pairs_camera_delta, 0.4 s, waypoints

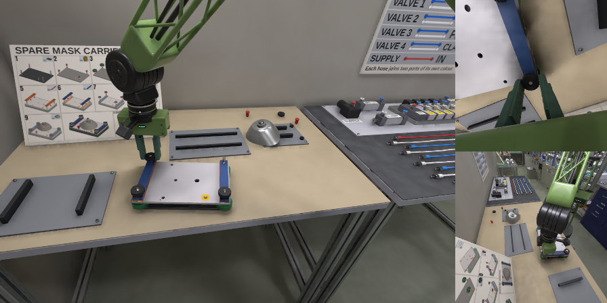R -210 18 637, -6 81 58, -100 -5 -3, 29. Base. Camera 446, 6 -81 -58

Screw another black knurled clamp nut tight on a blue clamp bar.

position x=+1 y=+1 z=+1 rotation rx=-1.8 ry=+24.8 rz=+17.9 grip=-28 | base forward=+0 left=+0 turn_left=+0.0
